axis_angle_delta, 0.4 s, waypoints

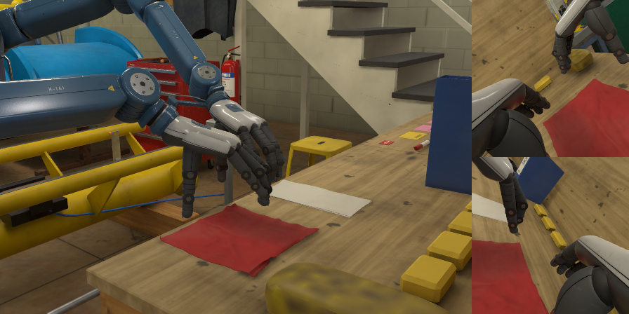R 759 -460 987, 19 -7 -98, 98 -2 19, 135, tips 22 -13 176, 29 147 177, 6 139 178, -17 141 174, -40 139 150. L 818 -255 971, 11 -23 -97, -55 79 -25, 136, tips 22 16 175, 29 -148 177, 6 -149 178, -18 -150 173, -39 -146 146. Camera 681 -1382 1345, 10 96 -28, 99 -11 -1

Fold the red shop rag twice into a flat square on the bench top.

right position: -0.1 0.0 -0.1; rotation: 0.09 0.05 -0.99 0.5; gripper: 13.3; thumb: -0.1 0.3 0.0; index: 0.1 -0.6 0.1; middle: 0.0 0.0 0.0; ring: 0.0 0.0 -0.2; little: 0.1 -0.4 0.2
left position: 0.0 -0.1 -0.1; gripper: 13.3; thumb: 0.0 -0.9 0.2; index: 0.0 0.4 0.1; middle: 0.0 0.5 0.0; ring: 0.0 0.5 0.0; little: 0.0 0.4 0.2
